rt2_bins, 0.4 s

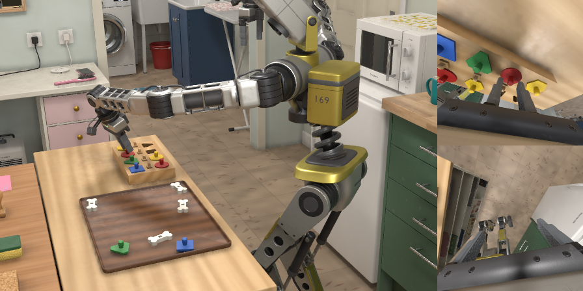R 378 -278 346, 0 0 -100, 0 -100 0, 110. L 556 266 66, -15 -36 -92, 92 -38 0, 29. Base. Camera -745 1698 800, 51 -78 -36, -84 -54 -3

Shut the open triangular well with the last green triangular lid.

0 128 128 128 128 128 128 0 108 153 139 133 126 128 187 128 128 128
